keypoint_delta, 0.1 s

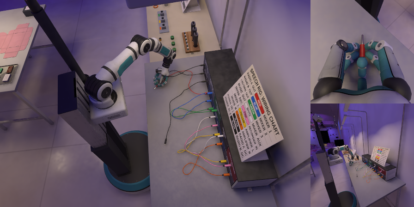R -147 1360 1044, -44 74 -51, -5 54 84, 25, tips 0 -24 147, 23 -8 147, 11 12 146, 12 -17 93, -15 -7 146. Base. Camera 2225, -11 84 53, 99 13 0

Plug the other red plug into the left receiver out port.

R499504499499502503500497496t500500500i500500500m490496496r500500500l507509497
